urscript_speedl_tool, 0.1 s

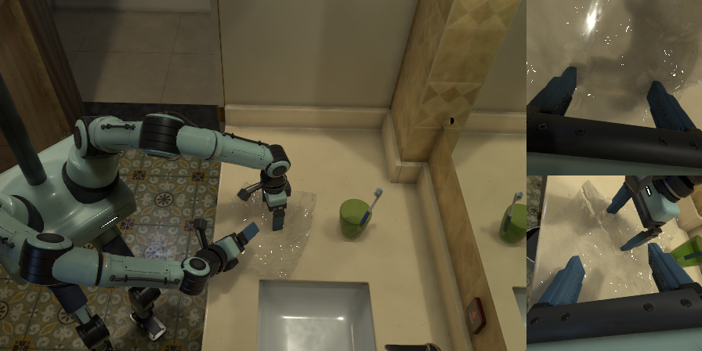R -51 1088 709, 42 47 78, 74 -67 0, 85. L 35 1164 839, 0 100 2, -27 -2 96, 94. Camera 1961, 1 77 64, 100 -1 0

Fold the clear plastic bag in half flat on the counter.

speedl(in_tool([0.008, 0.027, 0.024, 0.07, -0.10, 1.89]), a=5) # right
rq_move(4) # right
speedl(in_tool([0.000, 0.000, 0.000, 0.00, 0.00, 0.00]), a=5) # left
rq_move(0) # left
